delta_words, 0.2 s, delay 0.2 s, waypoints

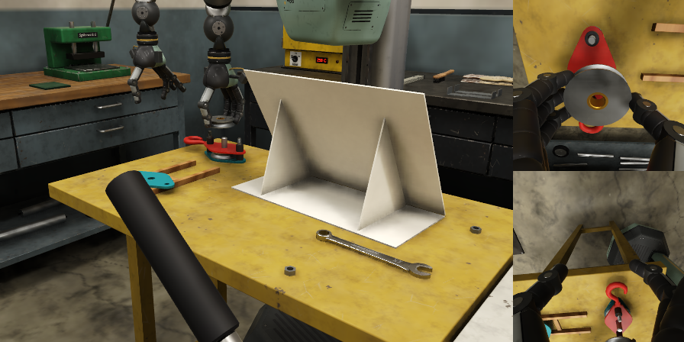R -309 261 1461, 0 100 0, 68 0 73, 72, tips 0 -46 145, 23 103 129, 0 44 147, -23 102 129. L -95 293 1301, 0 100 0, -68 0 -73, 68, tips 0 43 145, 23 -36 146, 0 -43 147, -23 -36 146. Base. Camera 1263, 0 32 95, 100 0 0

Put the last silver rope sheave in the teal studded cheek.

R left 1t500500500i500500500r500500500 L right 6 down 18 away 8 tipaway 0 close 14t500486498i500507499m500507500r500507499 B500500500
